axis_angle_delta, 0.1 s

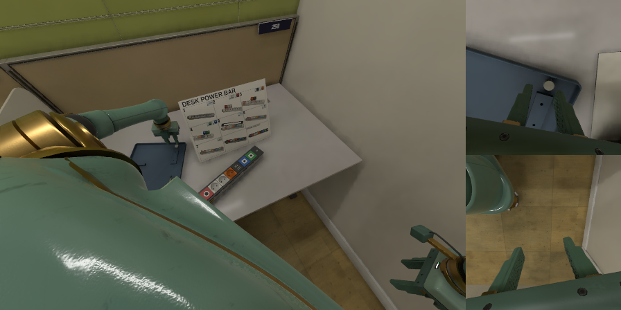R 346 -319 923, 0 0 -100, 96 -26 0, 58. L 320 596 799, 0 0 -100, 69 -72 0, 32. Base. Head 37 56. Camera 103 43 1423, 45 34 -83, 60 -80 0

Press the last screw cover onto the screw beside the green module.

right position: 0.0 0.0 0.0
left position: 0.5 -0.2 -0.8; rotation: 0.00 0.01 -1.00 1.5; gripper: 3.5
base: 0.0 0.0 0.0
